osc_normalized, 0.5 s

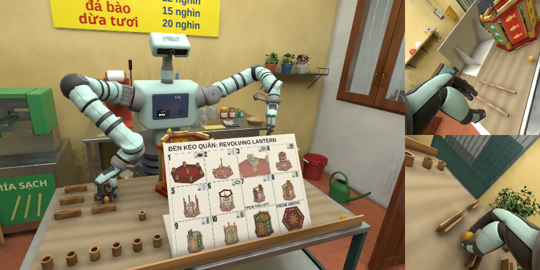R 476 -339 26, 11 -4 -99, 7 -100 5, 5, tips 13 26 104, 14 50 106, 5 37 56. L 410 366 192, 0 0 -100, -87 50 0, 29, tips 12 -19 104, 17 -60 106, 3 -60 105. Base. Camera 1237 -321 510, -87 38 -33, 39 92 3

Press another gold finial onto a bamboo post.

[0.000, 0.008, 0.166, 0.000, 0.000, 0.007, 1.00, 0.000, 0.000, 0.000, 0.000, 0.000, 0.000, 0.001, 0.000, -0.008, 0.002, -0.001, 0.000, 0.000, 0.000, 0.000, 0.28, 0.000, 0.000, 0.000, 0.000, 0.000, 0.000, 0.000, 0.000, 0.000, 0.000, 0.000, 0.000]
